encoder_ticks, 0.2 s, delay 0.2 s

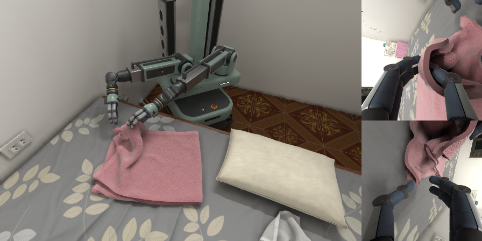R joints 81 95 44 54 -75 -74, 325 -672 68, 83 -18 -53, 52 -12 85, 30, tips 0 -24 145, 12 23 146, -12 23 146. L joints -60 93 207 31 -20 -18, 444 -594 124, 32 -91 -25, -31 15 -94, 0, tips 0 10 146, 12 -9 148, -12 -6 148. Torso joints 83. Camera 1067 -612 775, -63 28 -73, 39 92 1
2968,3131,44,2668,1198,1210,30,0,-24,145,12,23,146,-12,23,146,1368,3102,207,2401,1817,1844,0,0,10,146,12,-9,148,-12,-6,148,83

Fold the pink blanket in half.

2981,3122,52,2706,1170,1165,30,0,-24,145,12,23,146,-12,23,146,1363,3102,208,2389,1820,1856,0,0,-20,128,12,16,134,-12,20,133,83
